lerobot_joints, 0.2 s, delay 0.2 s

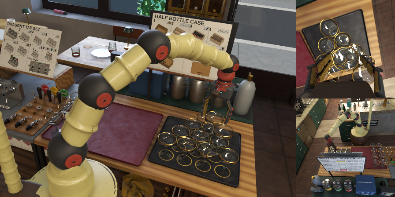R joints 46 29 19 66 0 66 -25, 515 -507 231, -1 0 -100, -36 -93 0, 100. Torso joints 259. Camera -522 -349 944, 83 14 -54, 21 -98 7
{"j1.pos": 46.3, "j2.pos": 29.3, "j3.pos": 18.8, "j4.pos": 66.1, "j5.pos": -0.1, "j6.pos": 66.0, "j7.pos": -25.0, "grip.pos": 76, "t1.pos": 258.7}

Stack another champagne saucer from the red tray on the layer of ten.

{"j1.pos": 45.3, "j2.pos": 27.6, "j3.pos": 18.2, "j4.pos": 66.5, "j5.pos": 0.0, "j6.pos": 67.7, "j7.pos": -22.3, "grip.pos": 83, "t1.pos": 258.7}
